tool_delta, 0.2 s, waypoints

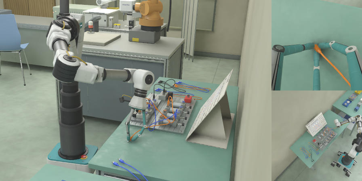R -5 771 1389, -20 94 -28, 52 34 78, 11, tips 0 -13 199, 10 6 199, -10 6 199. Base. Camera 787, 1 36 93, 100 -3 0

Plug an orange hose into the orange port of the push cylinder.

R501492479500500500489t500502500i495497498m505497498
